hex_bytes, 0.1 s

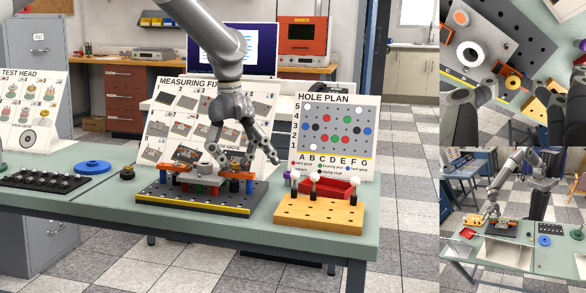R 41 356 1176, 8 100 3, 96 -9 26, 23, tips 0 -24 176, 30 107 171, 0 22 178, -30 99 175. Base. Camera 440, 0 26 97, 100 -1 0

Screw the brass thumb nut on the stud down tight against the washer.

80080080080C7D0AA8F1B800800800800800800800800800800800800800800800
